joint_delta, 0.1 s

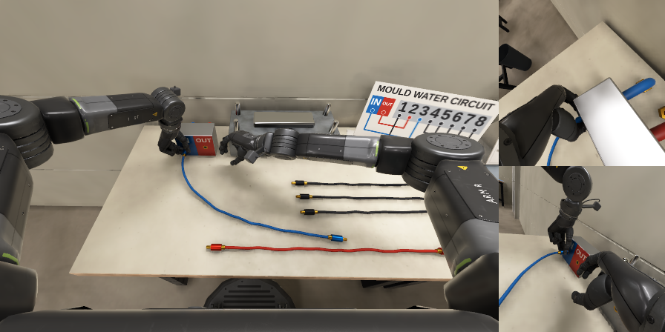R joints 74 28 -98 93 -136 18 -124, 497 69 90, 4 46 -88, 73 60 34, 34, tips 14 23 125, 24 71 125, 6 72 125, -10 40 66, -21 39 60. L joints 90 33 -112 73 -97 74 -45, 561 242 53, 9 -40 -91, -1 -92 40, 11, tips 8 -33 123, 22 -58 125, 9 -59 125, -10 -43 56, -22 -42 51. Torso joints 369. Base. Head 0 52. Camera 67 1 593, 61 0 -79, 0 -100 0

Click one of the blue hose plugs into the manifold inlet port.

Rt500500500i500500500m500500501r500500500l500500500 L503508499520492495511489t512460479i498520491m496520489r500500500l501500501 B500500500
